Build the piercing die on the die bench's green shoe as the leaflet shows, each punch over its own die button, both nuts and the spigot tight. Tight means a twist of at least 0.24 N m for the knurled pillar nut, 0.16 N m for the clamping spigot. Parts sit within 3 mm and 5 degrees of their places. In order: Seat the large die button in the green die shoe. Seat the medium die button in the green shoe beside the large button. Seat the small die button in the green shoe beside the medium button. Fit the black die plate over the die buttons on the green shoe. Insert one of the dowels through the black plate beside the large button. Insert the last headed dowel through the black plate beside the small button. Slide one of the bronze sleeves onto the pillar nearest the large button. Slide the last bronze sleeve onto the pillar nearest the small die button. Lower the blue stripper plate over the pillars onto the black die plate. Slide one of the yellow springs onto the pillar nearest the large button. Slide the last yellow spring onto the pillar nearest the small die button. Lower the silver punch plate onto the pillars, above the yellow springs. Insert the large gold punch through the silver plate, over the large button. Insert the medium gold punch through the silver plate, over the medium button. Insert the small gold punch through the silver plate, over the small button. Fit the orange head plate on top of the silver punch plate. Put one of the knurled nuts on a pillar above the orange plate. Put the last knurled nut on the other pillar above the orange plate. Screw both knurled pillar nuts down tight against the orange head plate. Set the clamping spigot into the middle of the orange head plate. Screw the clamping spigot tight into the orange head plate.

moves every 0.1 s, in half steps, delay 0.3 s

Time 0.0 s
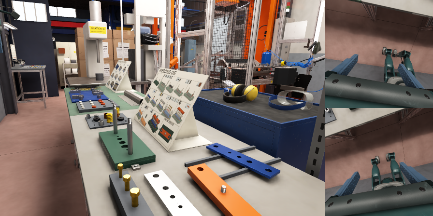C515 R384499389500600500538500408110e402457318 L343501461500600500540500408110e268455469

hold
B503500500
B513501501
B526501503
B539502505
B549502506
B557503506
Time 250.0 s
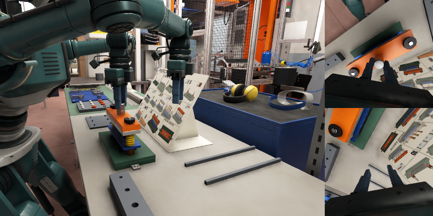C515 R516536416499600500531500595046e483478349 L470545425500600500539500592027e461489499

hold
L500500500500504500500
L500502500500492500500
L500502500500456500500
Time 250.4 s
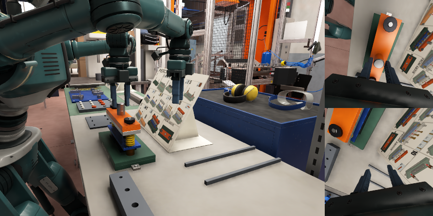C515 R516536416499600500531500595046e483478349 L470544424500600499588500547034e462490499

L498500501500414500500
L500500500498392501500e497484499
L500500500499388503500
L500500500499388503500
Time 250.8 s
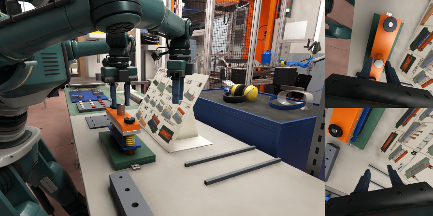C515 R516536416499600500531500595046e483478349 L470544424501600499583500556034e461490499

L500500500500388500500
L498500501500388500500e498488501
L500500500498388501500
L500500500499388503500e497482499
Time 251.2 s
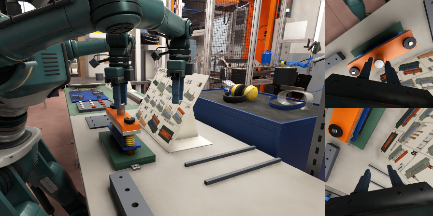C515 R516536416499600500531500595046e483479349 L470544424500600499518501598034e461488499

L500502500501388502500
L500500500500386500500
L500500500500388500500
L500498500498390501500e496482498
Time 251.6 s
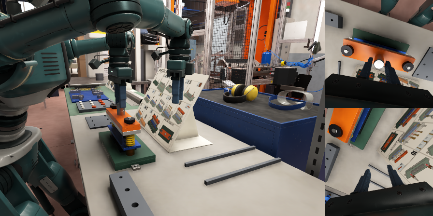C515 R516536416499600500531500595046e483478349 L470544425500600499442501581034e461485499

L500500500498390501500
L498500501499388503500
L500500500499388503500e495480496
L500500500500388500500
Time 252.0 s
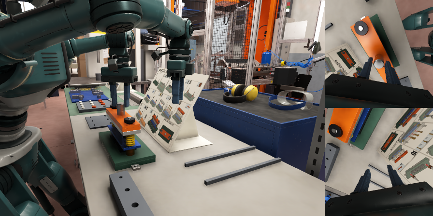C515 R516536416499600500531500595046e483478349 L470544424501600499401501514034e460482499

L500500500500388500500
L499500498498390501500
L500500500499390503500e494478494
L500500500501388502500
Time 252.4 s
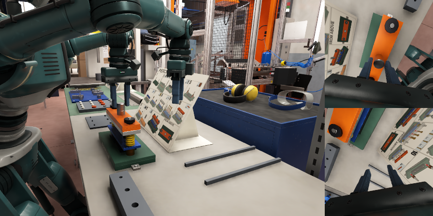C515 R516536416499600500531500595046e483479349 L470544425501600500422500438034e459478498

L500500500500388500500
L500502500500388500500e492476495
L498500501500388500500
L500500500498388501500
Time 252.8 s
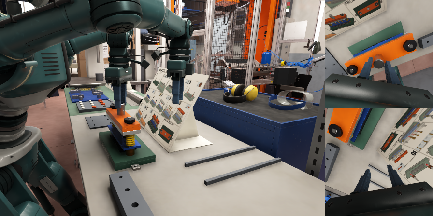C515 R516536416499600500531500595046e483478349 L470544425500600500491500400034e458474497

L500500500498388501500e489472490
L500500500500386500500
L500500500500396500500
L498500501500434500500
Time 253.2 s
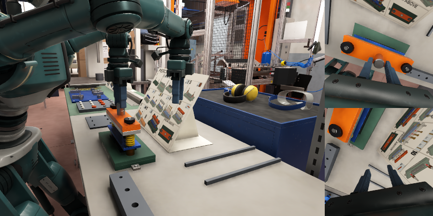C515 R516536416499600500531500595046e483478349 L470544424501600500565499424034e456469496

hold
L500500500500496500500
L500500500500500500479
hold
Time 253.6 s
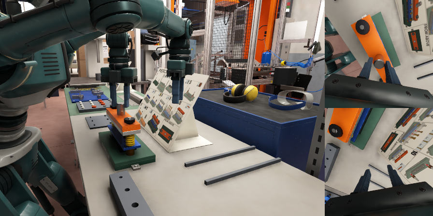C515 R516536416499600500531500595046e483478349 L470544425501600500599499483034e454464494

L500500500
hold
hold
hold
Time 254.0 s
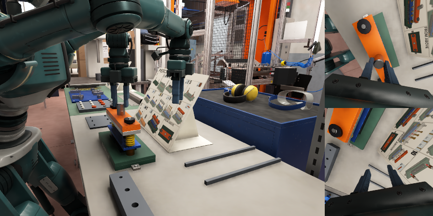C515 R516536416499600500531500595046e483478349 L470544424501600500599499485028e454463494

L497500499500546500500
L497500499500590500500e508522509
L497500499500612500500
L497500499500612500500
L499500498500614500500e511526510
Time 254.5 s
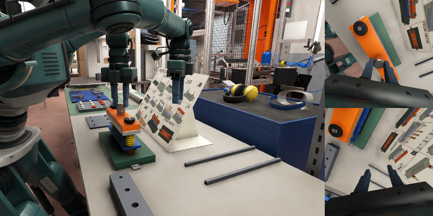C515 R516536416499600500531500595046e483478349 L470544425501600500594499465027e455464494

L499498498500614500500
L499498498500614500500
L500498500500614500500e506522506
L500498500500614500500
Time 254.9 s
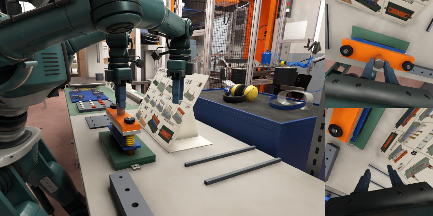C515 R516536416499600500531500595046e483478349 L470544425501600499540499409027e457470496

L499498498499612498500
L500498500499612498500
L499498498501612497500e504514502
L500498500502612499500
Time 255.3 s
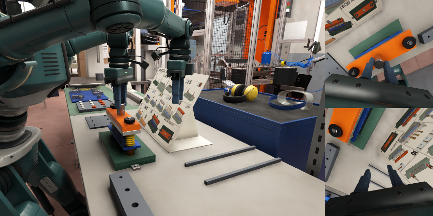C515 R516536416499600500531500595046e483479349 L470544425500600499461499408027e458475498

L500496500501612497500
L500496500499612498500e502512503
L500496500499612498500
L500496500501612497500
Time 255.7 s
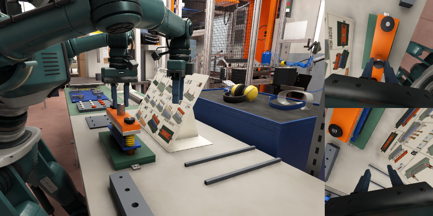C515 R516536416499600500531500595046e483478349 L470544425500600500406500465027e460480498

L500496500501612497500
L500496500501612497500e502508499
L500496500499612498500
L500496500499612498500
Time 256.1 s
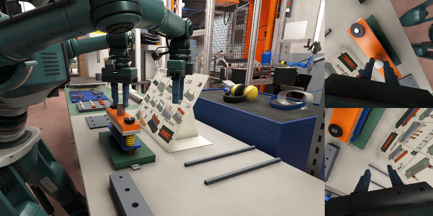C515 R516536416499600500531500595046e483478349 L470545425500600500410500543027e460483499

L500496500499612498500
L500496500499612498500e501510502
L500496500499612498500
L500494500499612498500
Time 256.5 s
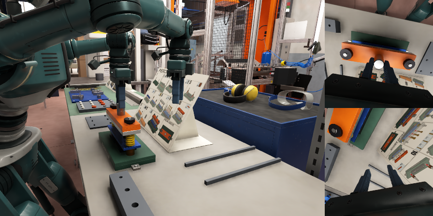C515 R516536416499600500531500595046e483478349 L470545425500600500469500595027e461486499

L500494500499612498500e500504500
L502494499499614498500
L502494499501604497510
L502494499499568498507
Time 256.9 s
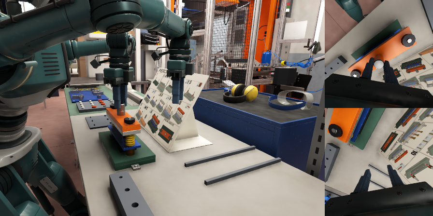C515 R516536416499600500531500595046e483479349 L470545425500600500547500588027e461489499

L498500501500526500500
L498502501
L498502501500492500500
L500500500500454500500
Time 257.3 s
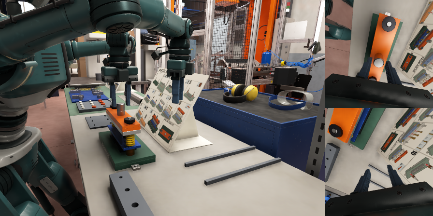C515 R516536416499600500531500595046e483479349 L470544424500600499589500546034e462491499

L500500500500412500500e498486501
L500500500498388501500
L499500498498386501500
L500502500499386503500e499490498
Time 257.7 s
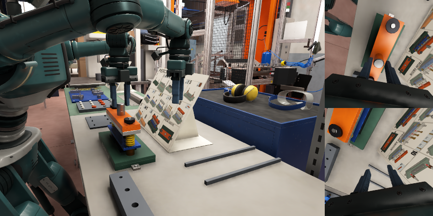C515 R516536416499600500531500595046e483479349 L470544425500600500577500564034e462491499

L500500500501386502500
L500500500500384500500
L500500500500384500500e497484499
L500500500498384501500
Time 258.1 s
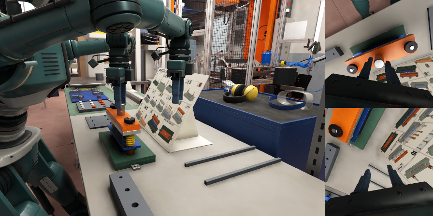C515 R516536416499600500531500595046e483478349 L470544425500600499505501600034e461488499

L500500500498384501500
L498500501499386503500e496480498
L498500501501386502500
L500500500500384500500
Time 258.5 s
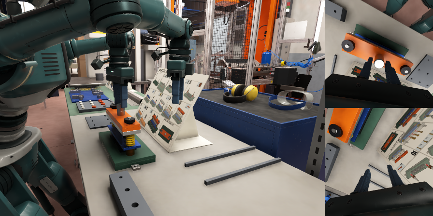C515 R516536416499600500531500595046e483479349 L470544424501600499429501571034e461485499

L500500500498386501500
L500500500498386501500
L500500500499384503500e495478496
L500500500501384502500
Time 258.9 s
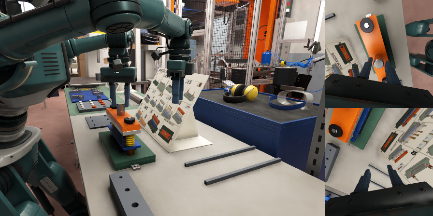C515 R516536416499600500531500595046e483478349 L470544424501600500400501496034e460482499

L500500500500392500500
L499500498500432500500
L500500500500474500500
hold
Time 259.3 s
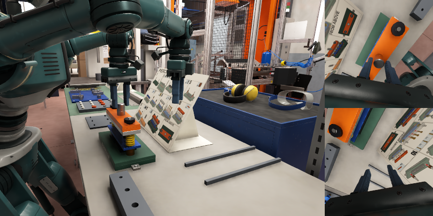C515 R516536416499600500531500595046e483478349 L470544425501600500435500424034e459478498

L500500500500500500479
hold
hold
hold
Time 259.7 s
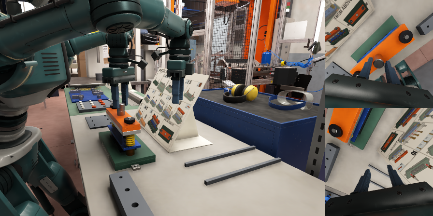C515 R516536416499600500531500595046e483478349 L470544424501600500452500412034e459477498

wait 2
L500500500500546500500
L500500500500592500500e503514505
L500500500500612500500
L500500500500612500500
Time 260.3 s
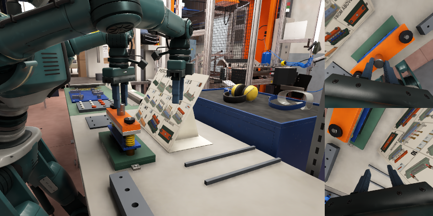C515 R516536416499600500531500595046e483478349 L470544425501600500450500413027e459477498

L500498500500614500500e504516502
L500498500500612500500
L500498500499612498500
L500498500499614498500e503516501
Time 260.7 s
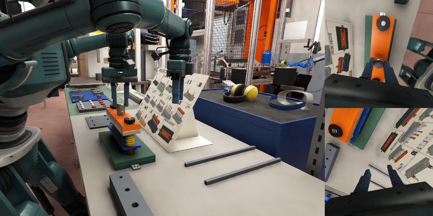C515 R516536416499600500531500595046e483478349 L470544425500600500403500475027e460481498

L500498500501614497500
L500498500501614497500
L500498500501614497500e501508502
L500498500499612498500
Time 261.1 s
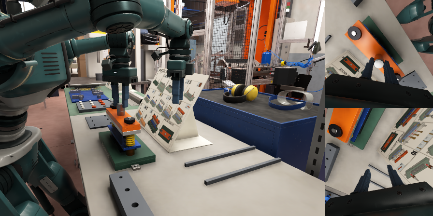C515 R516536416499600500531500595046e483478349 L470544425500600499415500553027e461484499

L500498500499612498500
L502498499499614498500
L502496499499614498500e501508502
L502496499499614498500
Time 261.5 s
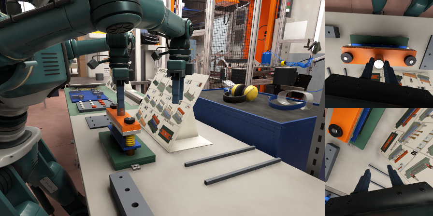C515 R516536416499600500531500595046e483478349 L470544425500600500481500598027e461487499

L502496499499614498500
L500496500499608498500e500506500
L500500500500458500500
R500498500
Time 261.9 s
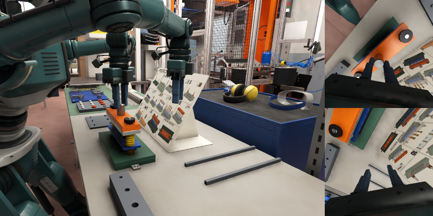C515 R516536416499600500531500595046e483478349 L470544424500600500559500581027e461489499

hold
hold
hold
L500502500501520502500
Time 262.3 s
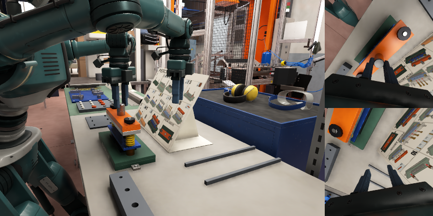C515 R516536416499600500531500595046e483478349 L470544424501600500553500585027e461490499

L500502500501538502500
L500502500500532500500
hold
hold
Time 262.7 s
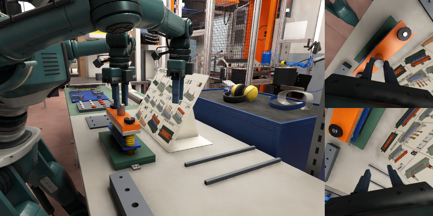C515 R516536416499600500531500595046e483478349 L470544424500600500559500581027e461490499

L500500500500502500513
hold
hold
hold
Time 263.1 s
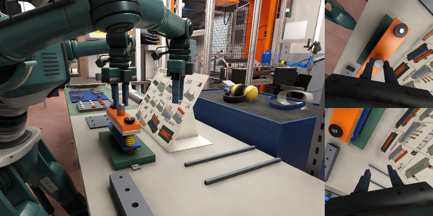C515 R516536416499600500531500595046e483478349 L470544424500600500566500575027e462490499

L498498501
L498486501
L500468500501498502540
L500440504
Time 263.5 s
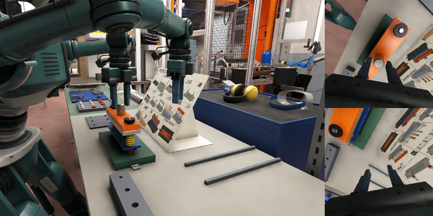C515 R516536416499600500531500595046e483478349 L470544424500600500567500574040e462490499

L498418513500498500500
L498404523e484450517
L496402528e481446519
L495414526e482454516
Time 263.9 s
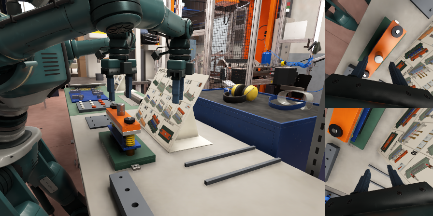C515 R516536415499600500531500595046e483478349 L470535425499600500566500575062e461487499

L495436519
L498466513
L500492507
hold
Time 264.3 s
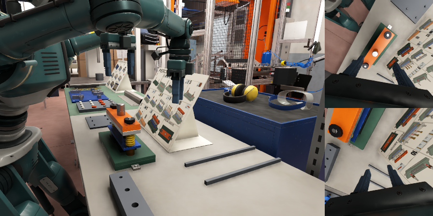C515 R516536416499600500531500595046e483478349 L469516430500600499566501575080e457477503

hold
L500502500
hold
hold
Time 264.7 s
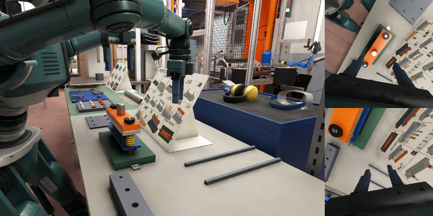C515 R516536416499600500531500595046e483478349 L469514432500600499566501575080e457476504

hold
hold
hold
hold
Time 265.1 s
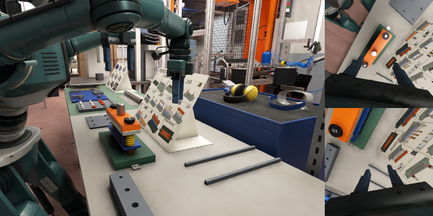C515 R516536416499600500531500595046e483478349 L469514432499600500566501575080e457476504

hold
hold
hold
hold
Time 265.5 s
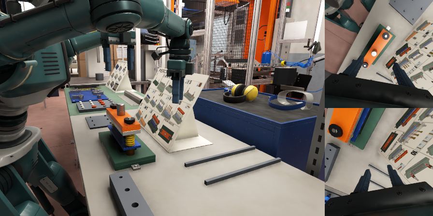C515 R516536416499600500531500595046e483478349 L469514432499600500566501575080e457476504

hold
hold
hold
hold
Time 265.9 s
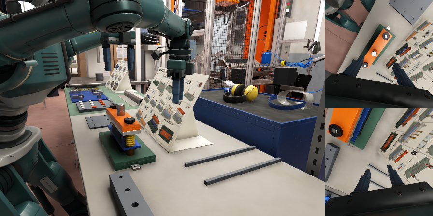C515 R516536416499600500531500595046e483478349 L469514432499600500566501575080e457476504

done
